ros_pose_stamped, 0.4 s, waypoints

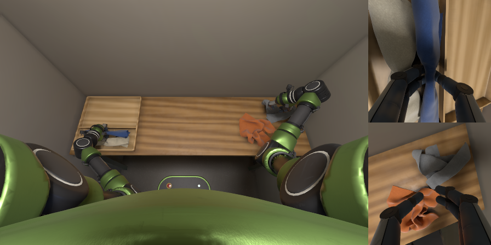R 524 -518 144, 13 -17 -98, -27 -95 13, 23, tips 0 -21 146, 12 19 147, -12 19 147. L 418 461 35, 34 9 -94, 94 -13 33, 0, tips 0 9 143, 12 -4 144, -12 -3 146. Base. Head 0 66. Camera 93 -1 918, 41 0 -91, 0 -100 0
right_pose: {position: {x: 0.5240, y: -0.5184, z: 0.1439}, orientation: {x: 0.985, y: -0.132, z: 0.078, w: 0.078}}
right_gripper: {position: 0.0229}
right_thumb: {thumb_x: 0.0000, thumb_y: -0.0207, thumb_z: 0.1456}
right_index: {index_x: 0.0115, index_y: 0.0194, index_z: 0.1465}
right_middle: {middle_x: -0.0115, middle_y: 0.0193, middle_z: 0.1465}
left_pose: {position: {x: 0.4180, y: 0.4614, z: 0.0350}, orientation: {x: 0.735, y: 0.654, z: 0.159, w: 0.080}}
left_gripper: {position: 0.0000}
left_thumb: {thumb_x: 0.0000, thumb_y: 0.0087, thumb_z: 0.1432}
left_index: {index_x: 0.0115, index_y: -0.0041, index_z: 0.1443}
left_middle: {middle_x: -0.0115, middle_y: -0.0032, middle_z: 0.1458}
base: {forward: 0.0000, left: 0.0000, turn_left: 0.000}
head: {pan: 0.001, tilt: 1.150}

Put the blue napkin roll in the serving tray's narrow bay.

right_pose: {position: {x: 0.5239, y: -0.5185, z: 0.1439}, orientation: {x: 0.985, y: -0.132, z: 0.078, w: 0.078}}
right_gripper: {position: 0.0227}
right_thumb: {thumb_x: 0.0000, thumb_y: -0.0213, thumb_z: 0.1456}
right_index: {index_x: 0.0115, index_y: 0.0195, index_z: 0.1465}
right_middle: {middle_x: -0.0115, middle_y: 0.0197, middle_z: 0.1464}
left_pose: {position: {x: 0.4169, y: 0.4609, z: 0.0344}, orientation: {x: 0.735, y: 0.654, z: 0.159, w: 0.080}}
left_thumb: {thumb_x: 0.0000, thumb_y: -0.0061, thumb_z: 0.1356}
left_index: {index_x: 0.0115, index_y: 0.0059, index_z: 0.1393}
left_middle: {middle_x: -0.0115, middle_y: 0.0117, middle_z: 0.1378}
base: {forward: 0.0000, left: -0.0001, turn_left: 0.000}
head: {pan: 0.002, tilt: 1.149}
